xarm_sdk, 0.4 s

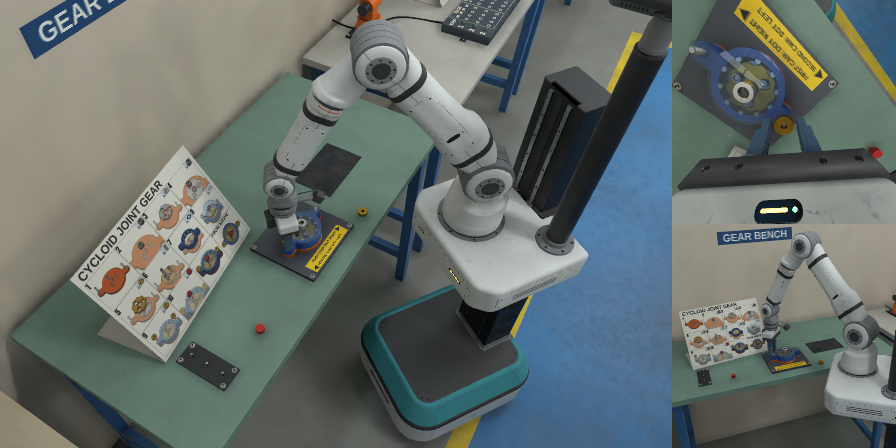R 487 -170 74, 0 0 -100, 13 99 0, 35. Base. Camera 728 656 1199, -26 -57 -78, -91 42 0
arm.set_servo_cartesian([487.4, -169.5, 74.5, 179.9, -0.1, 172.5])
arm.set_gripper_position(270)
base.move(0.0, 0.0, 0.0)

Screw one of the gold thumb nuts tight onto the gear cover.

arm.set_servo_cartesian([487.7, -169.6, 74.0, 179.9, -0.1, 191.0])
